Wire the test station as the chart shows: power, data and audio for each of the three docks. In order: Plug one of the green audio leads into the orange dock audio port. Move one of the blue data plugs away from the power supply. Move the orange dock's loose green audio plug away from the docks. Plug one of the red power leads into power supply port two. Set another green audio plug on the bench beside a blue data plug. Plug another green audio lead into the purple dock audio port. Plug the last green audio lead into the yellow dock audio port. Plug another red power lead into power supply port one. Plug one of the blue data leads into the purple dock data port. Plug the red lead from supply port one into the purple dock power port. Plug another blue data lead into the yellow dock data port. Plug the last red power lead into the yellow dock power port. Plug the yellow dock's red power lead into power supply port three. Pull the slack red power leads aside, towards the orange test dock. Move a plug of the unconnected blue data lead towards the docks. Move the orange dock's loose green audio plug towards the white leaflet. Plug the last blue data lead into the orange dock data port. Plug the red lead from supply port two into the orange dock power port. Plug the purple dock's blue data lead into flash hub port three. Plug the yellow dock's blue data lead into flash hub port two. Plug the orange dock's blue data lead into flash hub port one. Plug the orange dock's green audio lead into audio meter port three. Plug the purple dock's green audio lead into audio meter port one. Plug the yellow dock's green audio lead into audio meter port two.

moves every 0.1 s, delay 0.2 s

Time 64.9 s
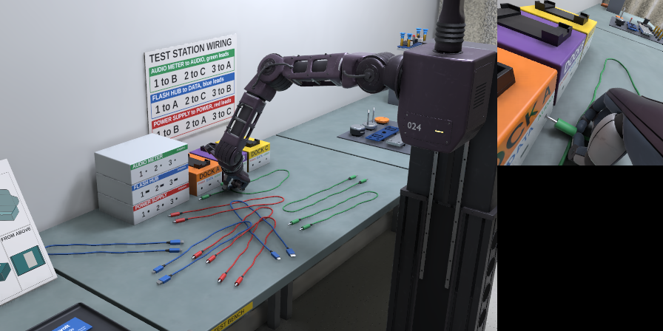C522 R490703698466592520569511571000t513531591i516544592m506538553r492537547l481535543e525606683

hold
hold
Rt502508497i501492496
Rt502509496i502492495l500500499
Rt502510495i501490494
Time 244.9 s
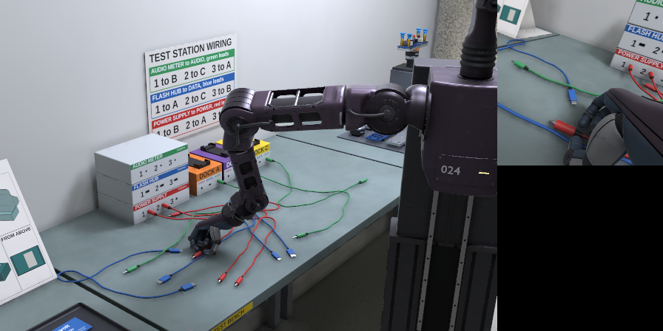C522 R475703599474589463418500557006t515525590i515552592m506536562r492533555l482533550e501604580

Ri501495500
Ri501495500
Ri500495499
R501500499i500495499
Ri500495498
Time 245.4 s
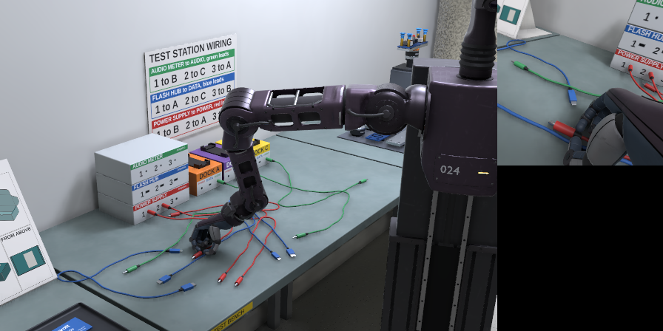C522 R475703599474589463418500557004t515524590i516545592m506536562r492533555l482533550e501604580

Rt499502500i500499499
Rt500505499i501497498m500500498r500500499l500500499
Rt500507498i501495497m500500497r500500497l500500498
hold
Rt500506498i501495497m500500497l501500498
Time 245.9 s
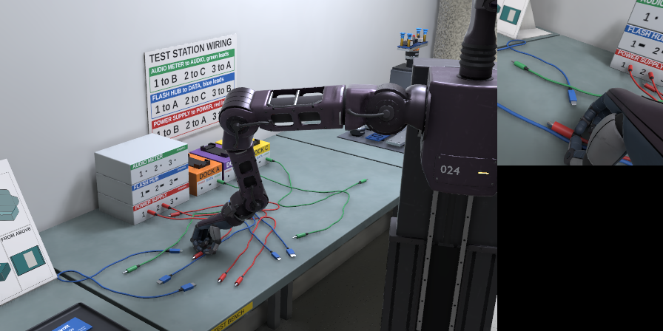C522 R475703599474589463418500557000t515526590i517541591m506536561r492533555l482533550e501604580

Rt500507498m500500497r500500498l501500498
Rr500500498
Rm500500497r500500498l500500498
R500500499t500508497i501494496r500500498l500500498
R500498499t500512495i502491494m500500497r500500498
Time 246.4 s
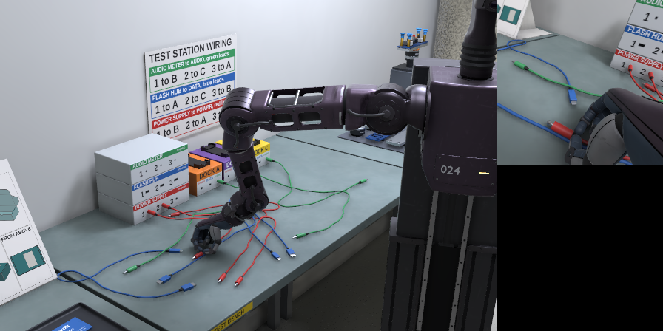C522 R475702599474589463418500557000t515526591i516541591m506537557r492533551l483533547e501604580

R500495499i502490493l500501498
R500488499t501512494m500501498r499501498
R501480499500500500500t501512494i502489492
R502473499l500501499
R501470500
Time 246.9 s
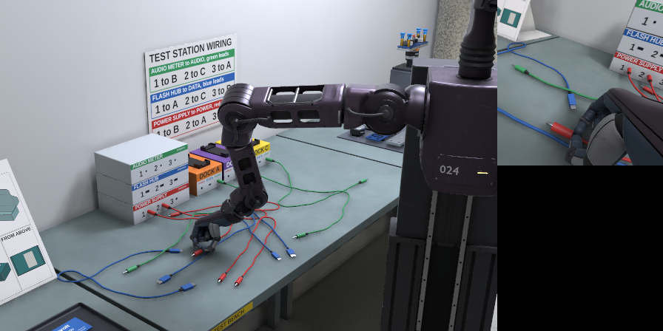C522 R475699599474589463418500557000t515527591i516541592m506537553r492534548l482534544e501602580

R501475500
R501483499t501513494r500501499l500501499
R500491498
hold
hold
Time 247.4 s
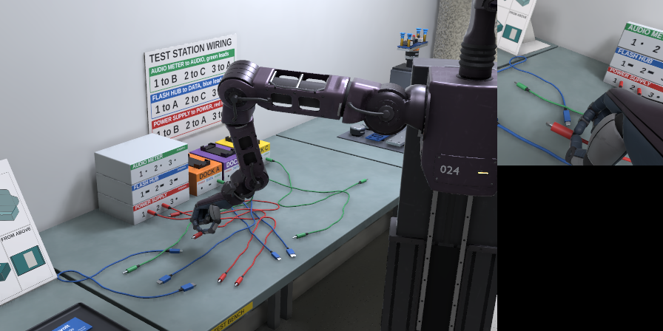C522 R475688599474589463418500557000t515527591i516541592m506538553r491535547l482535543e501589581

hold
R502500502500503500500
R502500504500506500500
R502500508500510500500
R502499511500514500500
R503499514500517500500
